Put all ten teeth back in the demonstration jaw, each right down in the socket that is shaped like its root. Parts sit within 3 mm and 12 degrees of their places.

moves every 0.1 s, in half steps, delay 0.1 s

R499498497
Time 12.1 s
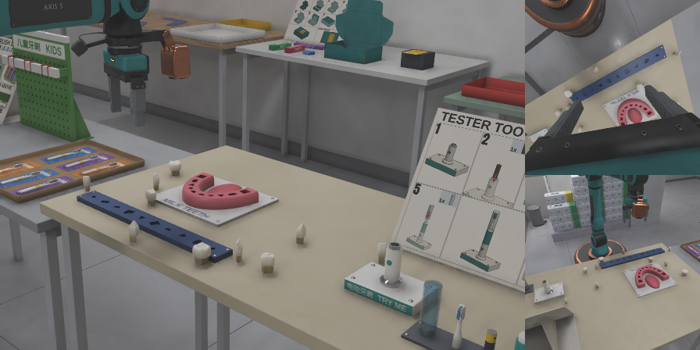C520 R437588576500600500445500583110

E501510
E504535
E507568
E510595
E511604
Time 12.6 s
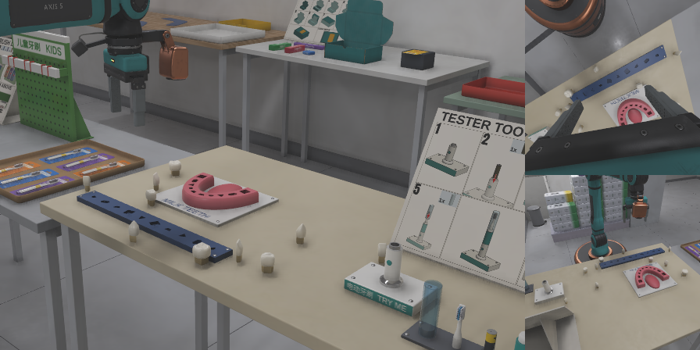C520 R437588576500600500445500583110

E509591
E506560
hold
hold
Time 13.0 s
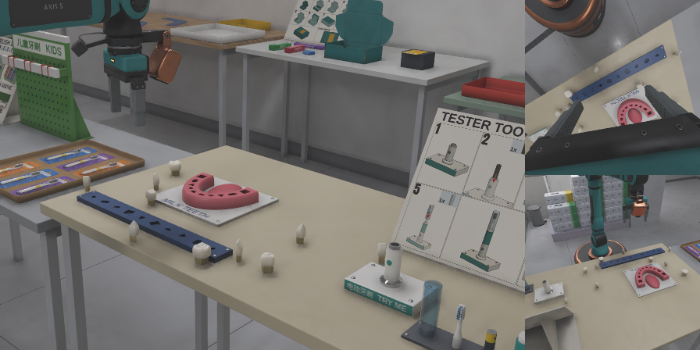C520 R437588576500600500445500583110

hold
hold
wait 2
R503500495500498500495
R509506489500496500482
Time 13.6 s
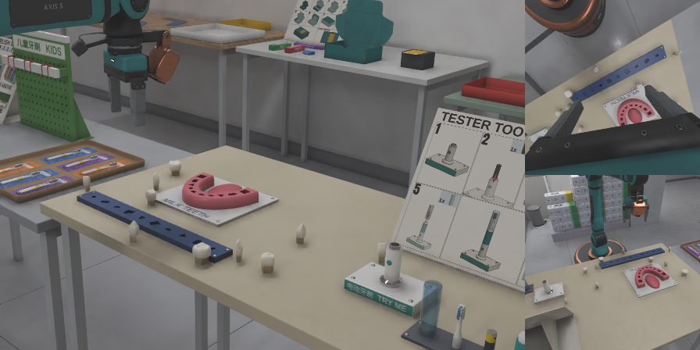C520 R437588576500600500445500583110

R524516482500490500500
R536524476500486500464
R552534468500480500500
R564544460501476498460
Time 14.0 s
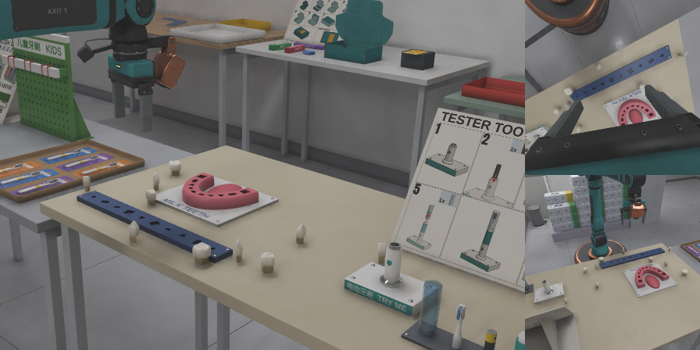C520 R441591574500600499440500580110

R578552451501470498460
R590556445501466498462
R596560441500462500500
R596568440500462500492
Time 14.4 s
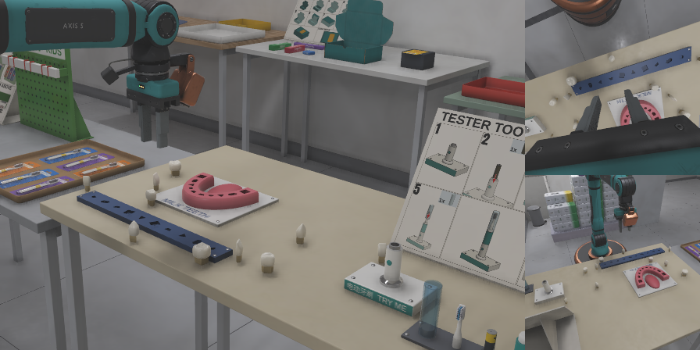C520 R453599566500600500428500569042

R595570438500462500500
R596572438499462498500
R596570438499462498500
R592570440499462498500
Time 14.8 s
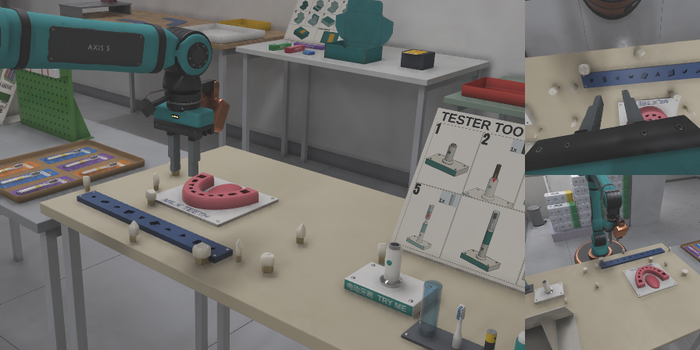C520 R469611557499600500415500552034

R591568441501464497500
R589564442501464497500
R582558449499468498500
R572550458500472500500
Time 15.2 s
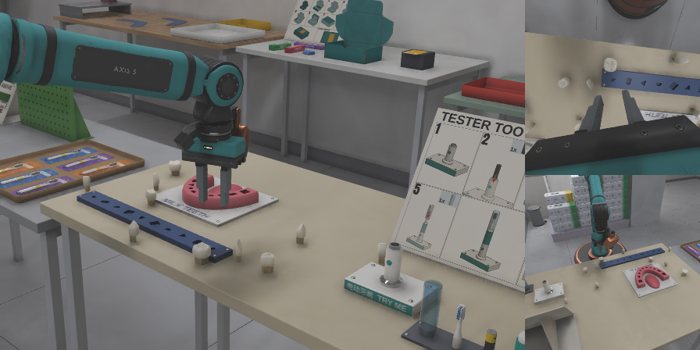C520 R484622548500600500406500533034

R556544467500478500500
R542536473500484500500
R525528483500490498500
R514520491
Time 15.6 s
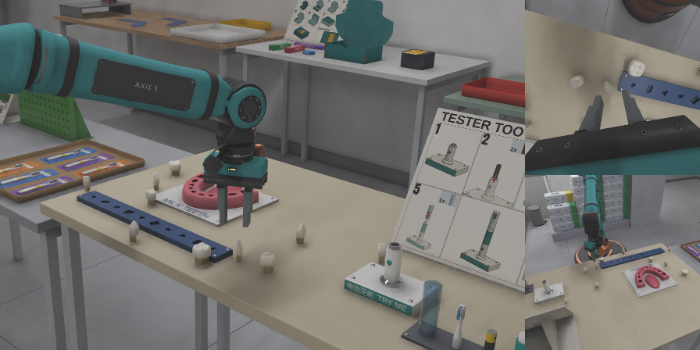C520 R493630543500600500402499522034

R505512497
hold
hold
hold
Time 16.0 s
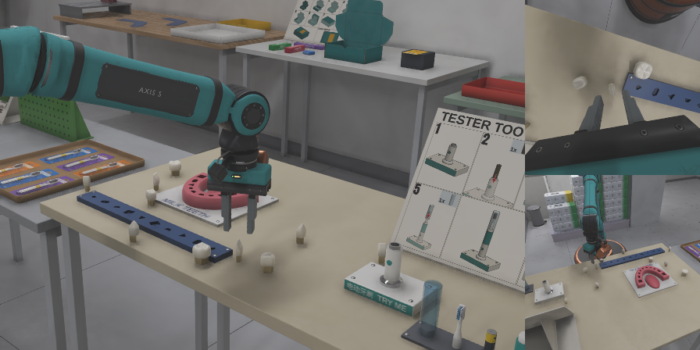C520 R495632542500600500402500520034

hold
hold
R498496498
R496494499
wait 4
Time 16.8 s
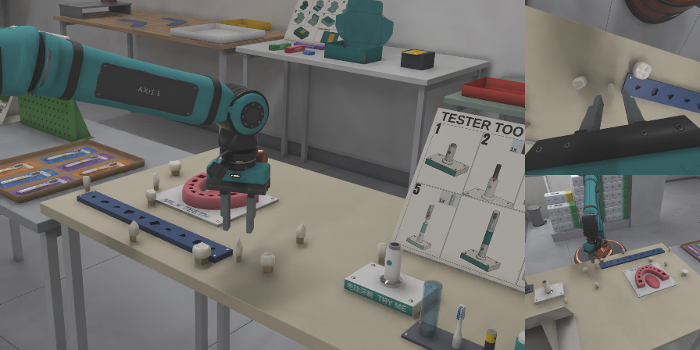C520 R494632542500600500402500520034

R500502498500500500503
R500508498500498500496
R500518498
R500526498500496500500
R502532500
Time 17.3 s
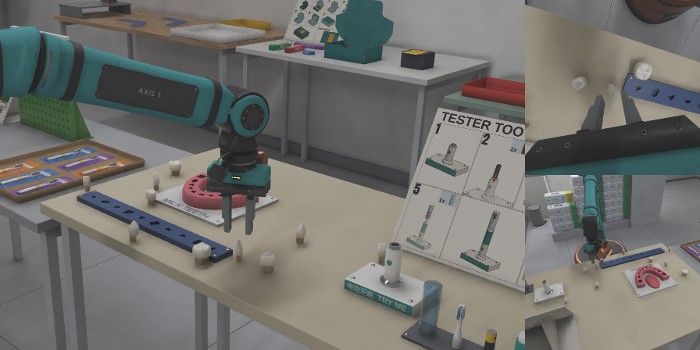C520 R494633542500600500402500520030

R502536500502498500496
R502536500
R498534498
R498526500
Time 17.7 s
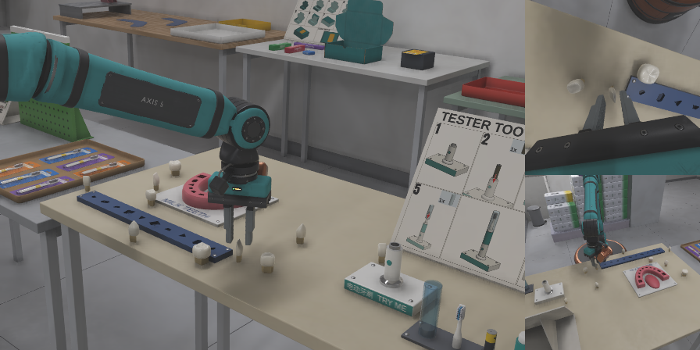C520 R495639542500600500402500518026

R500518500
R500510500
R500504500500500500503
hold
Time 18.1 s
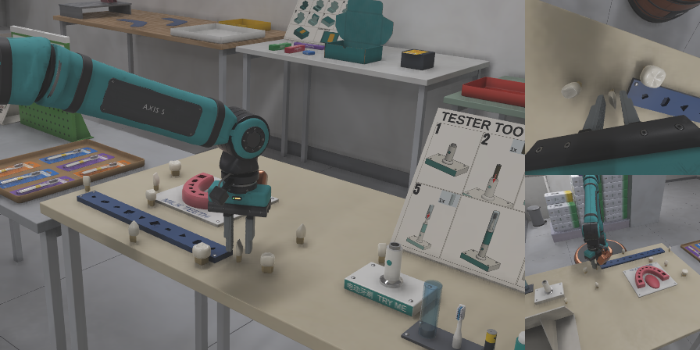C520 R495643542500600500402500518026

R498498500500500500495
hold
hold
hold
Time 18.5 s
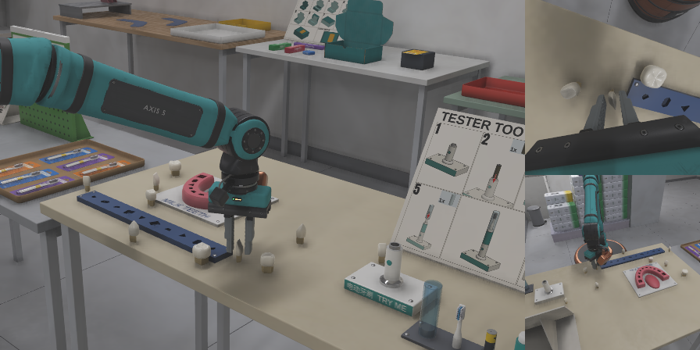C520 R495643542500600500402500518024

R500498498
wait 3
R498500498500500500497
R498502498500500500493
hold
R500500498500500500495
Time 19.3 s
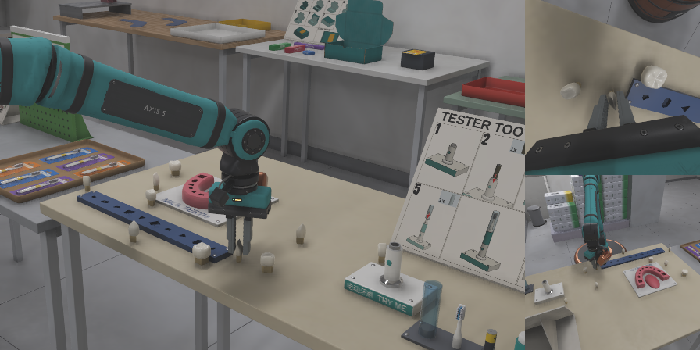C520 R495643542500600500402500518017

hold
R500498500500500500494
R498498500500500500494
R498498500500500500494
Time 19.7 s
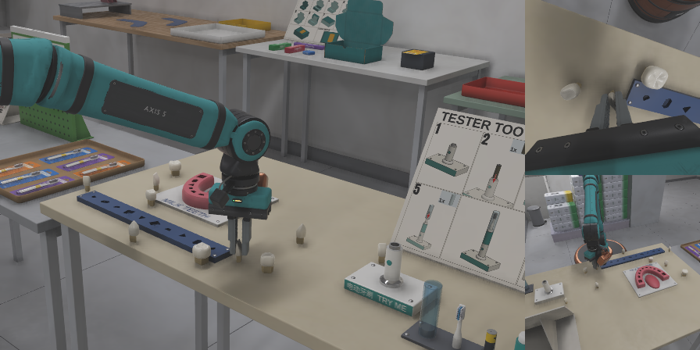C520 R495644542500600500402500518011

R498498498500500500494
R498498498500500500494
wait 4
R500488500
R498474502
R496450503500498500500
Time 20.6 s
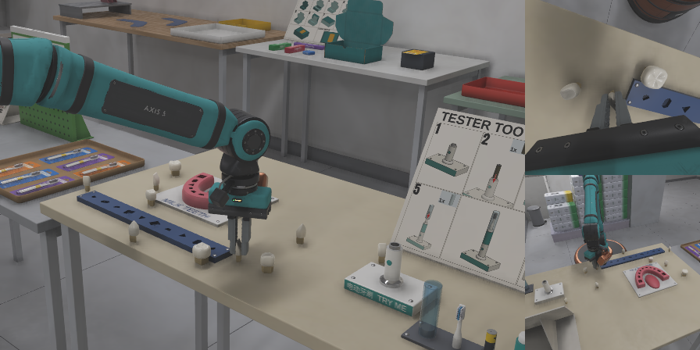C520 R495643542500600500402500518011

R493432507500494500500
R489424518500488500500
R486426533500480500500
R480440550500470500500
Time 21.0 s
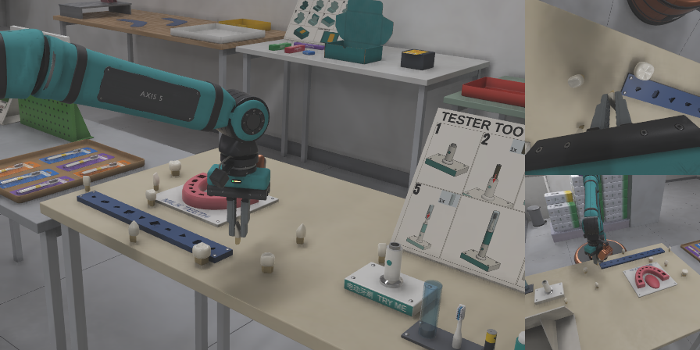C520 R494633544500600500401500514011

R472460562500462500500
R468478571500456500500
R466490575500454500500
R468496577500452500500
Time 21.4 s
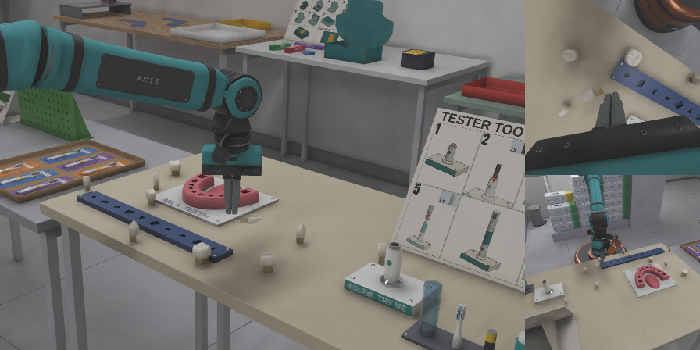C520 R490627554500600500400500494001

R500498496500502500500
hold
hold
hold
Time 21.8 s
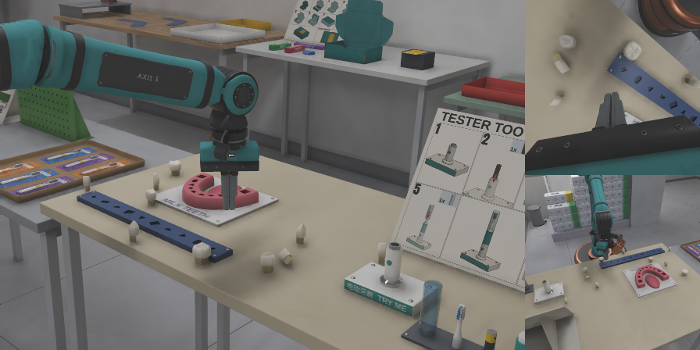C520 R489627556500600500401500489001

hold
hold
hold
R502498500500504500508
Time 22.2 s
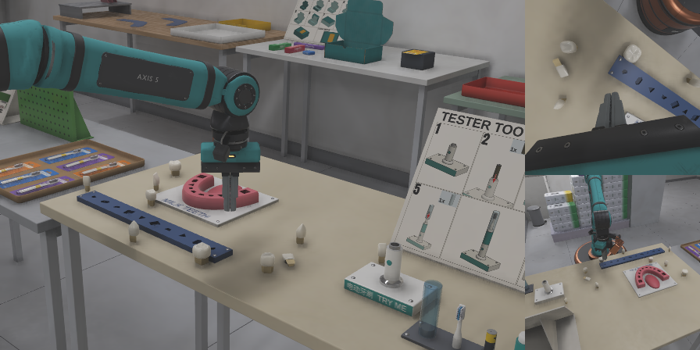C520 R490627555500600500400500491001

R510500503500508500518
R526502504500516500500
R542504507500524500513
R558500511500534500500
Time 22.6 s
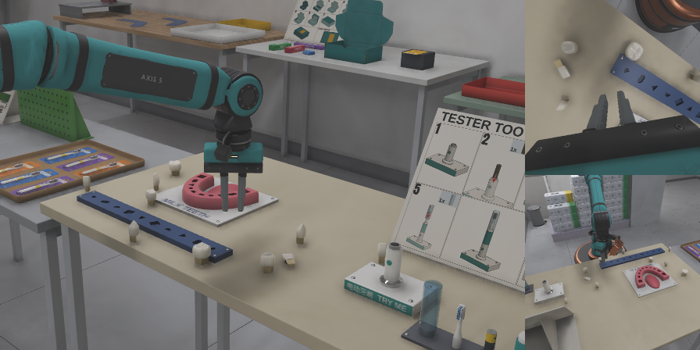C520 R492627556500600499400500496029

R568498515500542500504
R575500518500546500500
R576500517500548498500
R576498518502548498500
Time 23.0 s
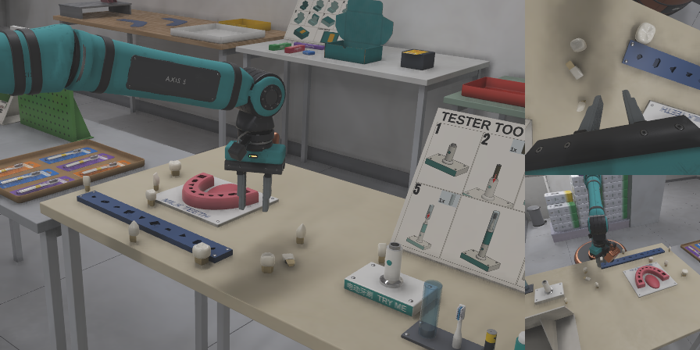C520 R503628558499600499402500519036

R576496517502548498500
R578496516502546499500
R576498514500546500500
R568504513500540500500
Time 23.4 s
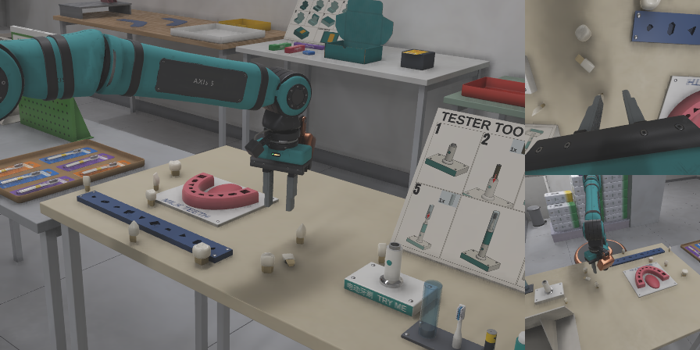C520 R516627561500600500410500544036

R556512511499534498500
R539524506499524498500
R524536503499516498500
R511544502500510500500
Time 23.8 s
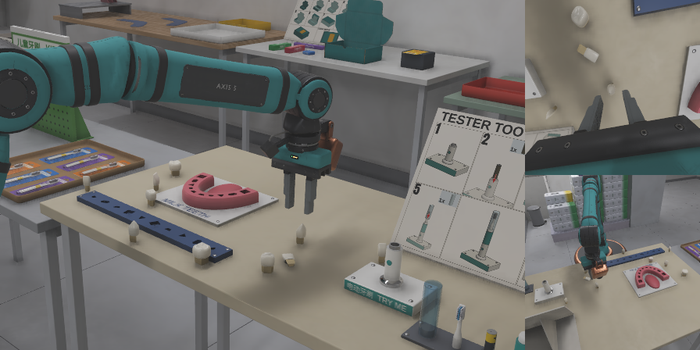C520 R524630563500600500420500560036

R506552501
R503552500
R500550500
R499540498
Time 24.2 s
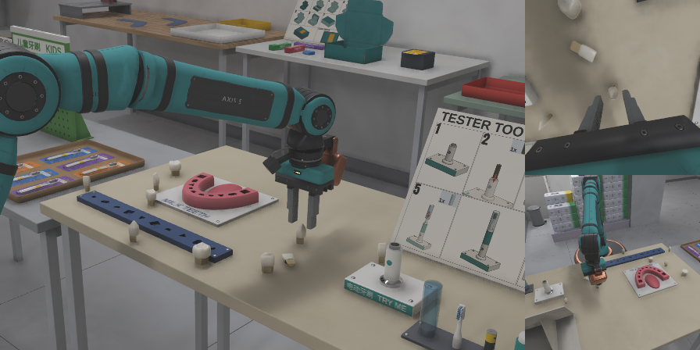C520 R526639563500600499422500563036

R497528500
R497516497
hold
R499500498
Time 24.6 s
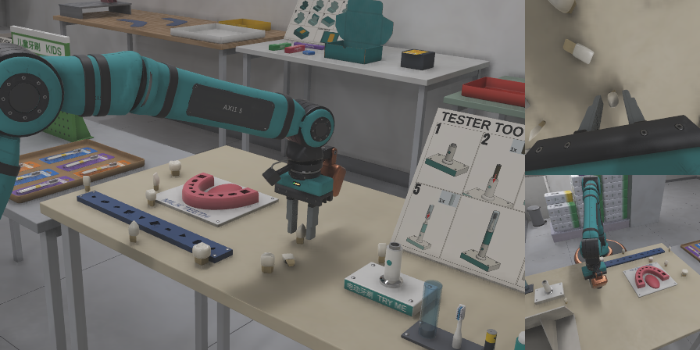C520 R526643563500600500422500563036

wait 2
R497496500502500499496
hold
R497496500500500500496
hold
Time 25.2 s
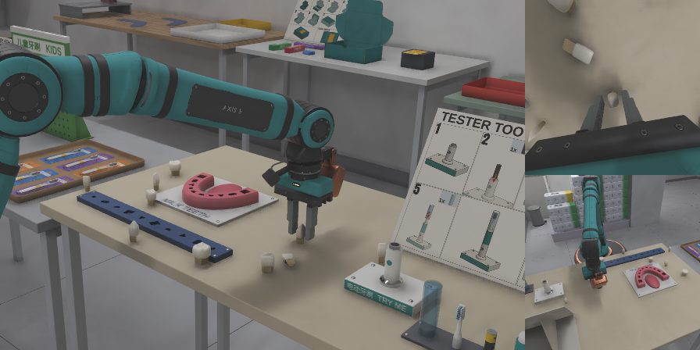C520 R526644563500600500422500563032

R497498500500500500496
hold
R497496500500500500496
R499496498
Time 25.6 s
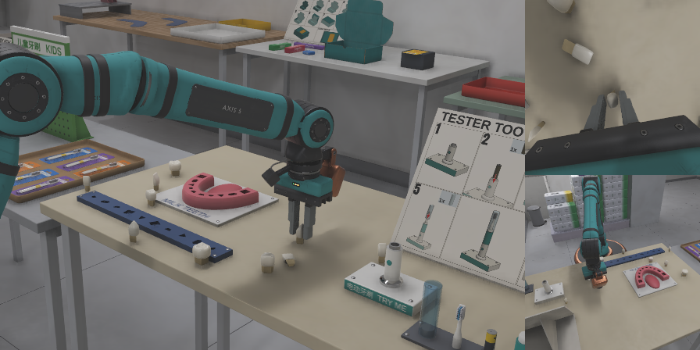C520 R525644563500600500422500563024

R499498498500500500496
R499498498
R499498498500500500496
hold
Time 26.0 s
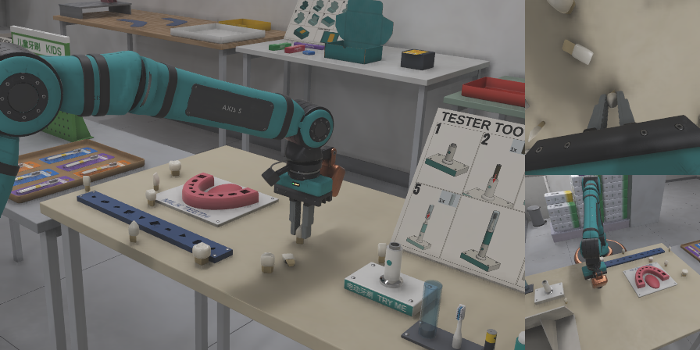C520 R525643563500600500422500563017

R500498500500500500496
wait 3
R499496498
R499494498
R497492500
R497490500
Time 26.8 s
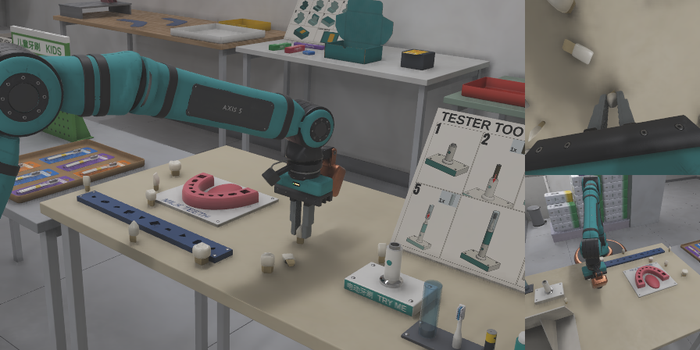C520 R526643563500600500422500563016

hold
hold
hold
hold
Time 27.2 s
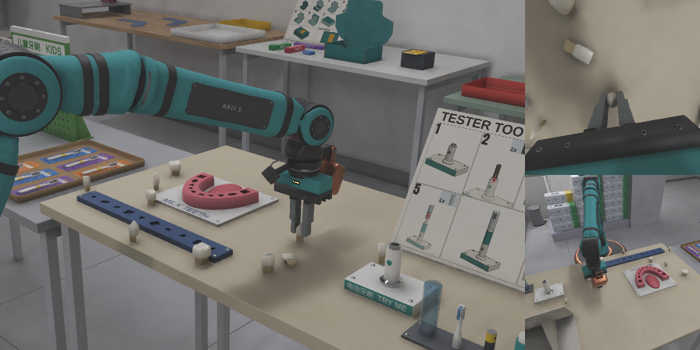C520 R525642563500600500422500563016

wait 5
R497482500
R495466504
R488446510500504500500
R478436518500508500500
R464444529500514500500
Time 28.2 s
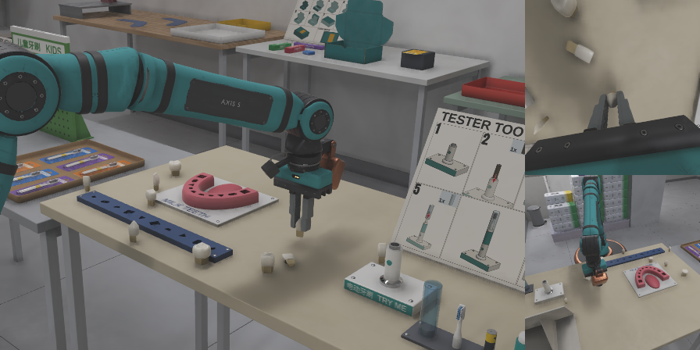C520 R525639564500600500422500563016

R451456541500520500500
R442476553500524500500
R439486558500526500500
R439494558500528500500
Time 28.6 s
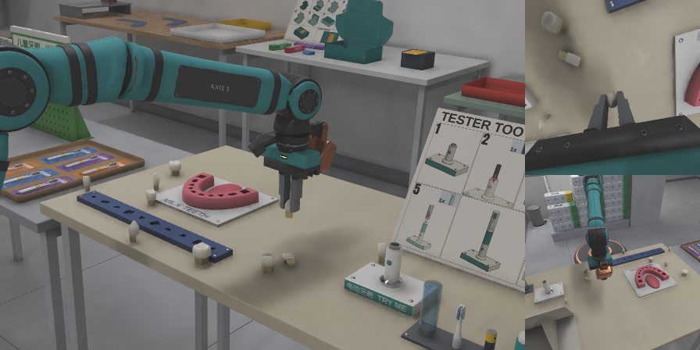C520 R518631570500600500429500570016

R435498557500528500500
R434498557500528500500
R434498560502526501500
R435496561502526501500
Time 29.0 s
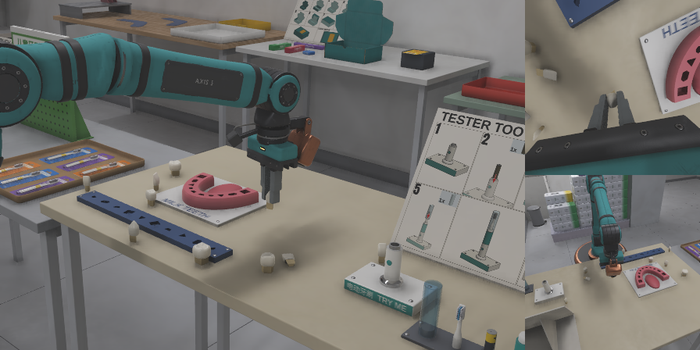C520 R508631579500600499441501580016

R437496561502528501500
R435496561500528500500
R434498561500528500500
R433498559500526500500
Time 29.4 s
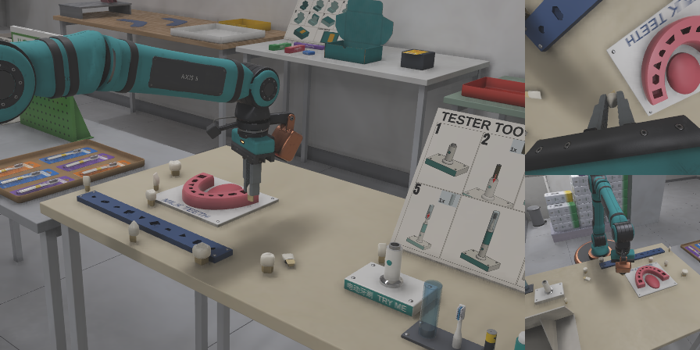C520 R498631589500600500454500589016

R434498559502526501500
R439500554502526501500
R445504547502524501500
R458510536502518501500
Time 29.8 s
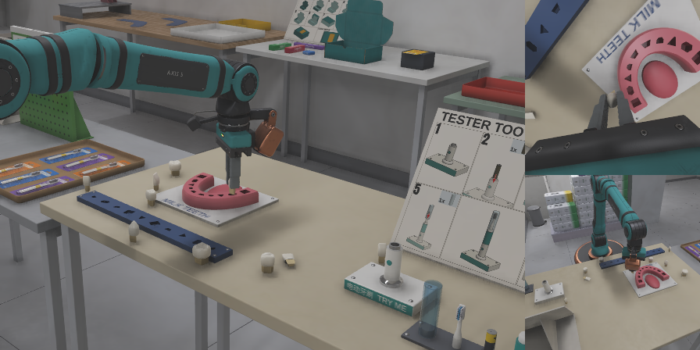C520 R488631599500600500467500594016

R469512526500512500500
R482510514
R490506506500504500500
hold
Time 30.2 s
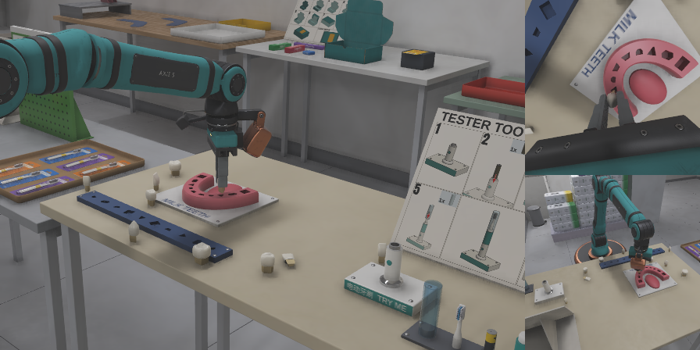C520 R482633604500600500475500597016

R499500498
hold
hold
hold
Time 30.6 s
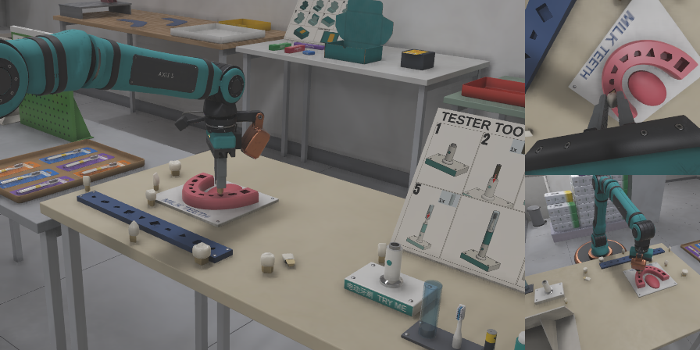C520 R482634605500600500476500597016

hold
hold
hold
R501496496
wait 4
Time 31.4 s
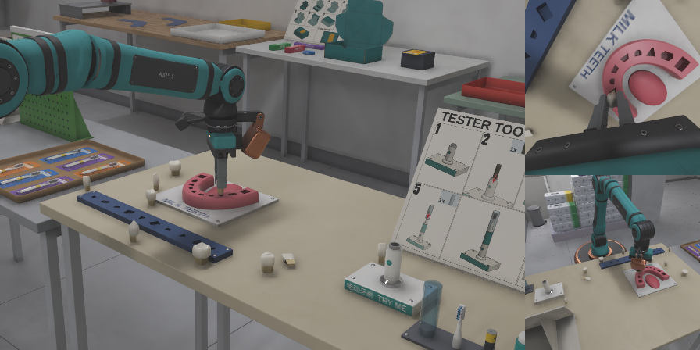C520 R482634605500600500476500597016

hold
R500498498
R500500498
R500502498
R499504498
R499504498
R498506500
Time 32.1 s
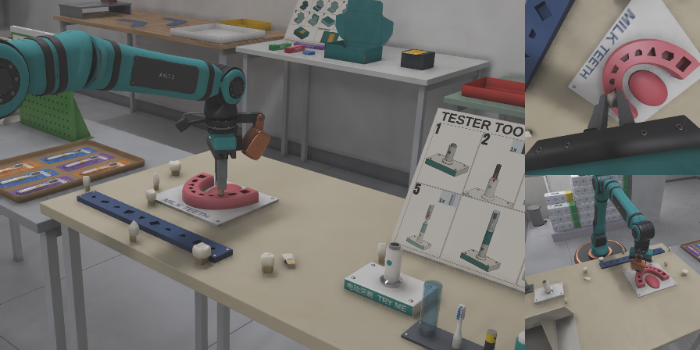C520 R482635605500600500476500597016

R500506500
R500506498
R500506498
R500504498
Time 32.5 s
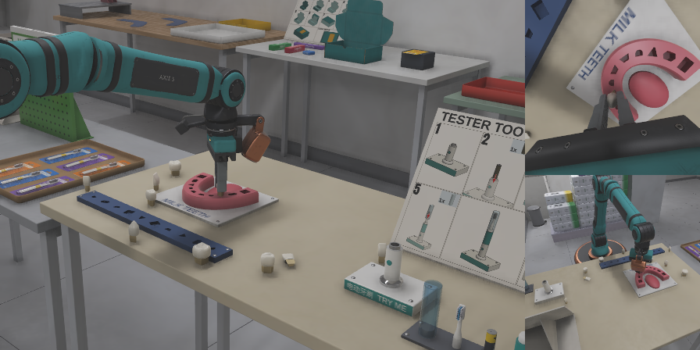C520 R482636605500600500476500597016

R499504498
R499504498
R499506498
R499506498
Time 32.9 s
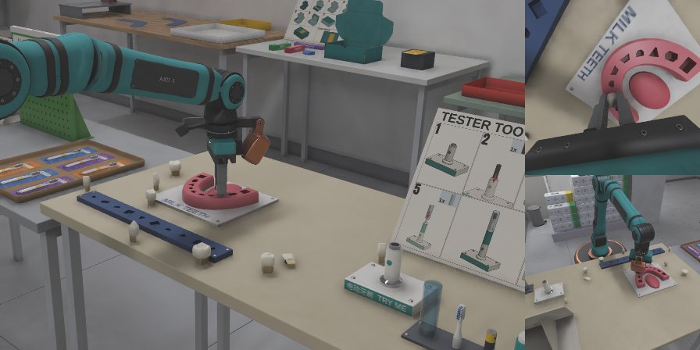C520 R482637605500600500476500597016

R499506498
R499504498
hold
hold
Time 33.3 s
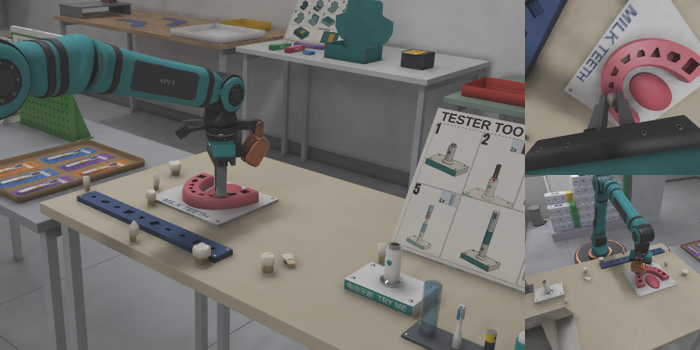C520 R482639605500600500476500597016

hold
hold
R500498498
hold
R500500498
R499500498
R499502496
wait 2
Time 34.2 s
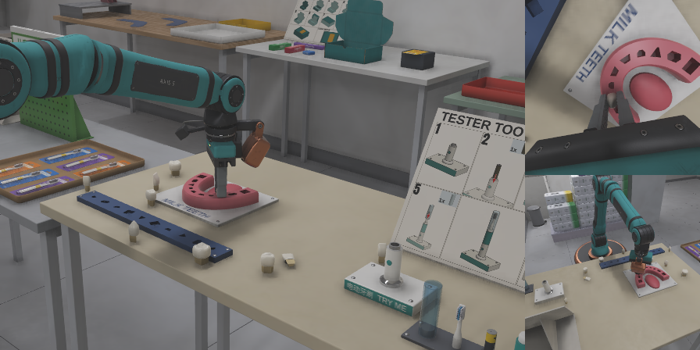C520 R482639605500600500476500597016

R500504498
hold
hold
hold
R500502498
R500500498
R500498498
R499496498
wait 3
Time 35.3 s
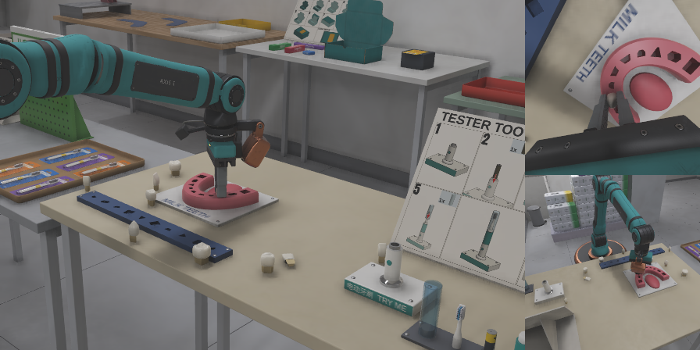C520 R482639605500600500476500597016

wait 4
R500494498
hold
hold
R499496498
hold
hold
hold
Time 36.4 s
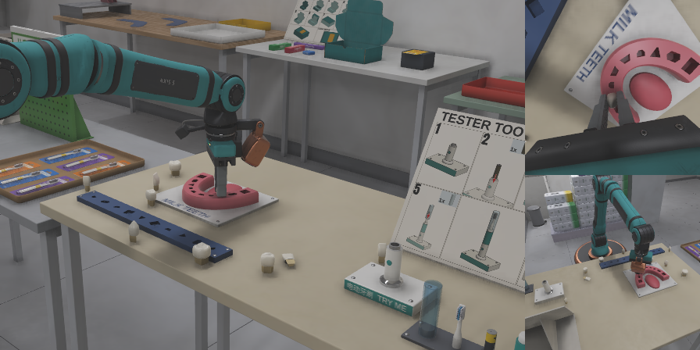C520 R482638605500600500476500597016

hold
R500500498
R500502498
R499504498
R499504496
hold
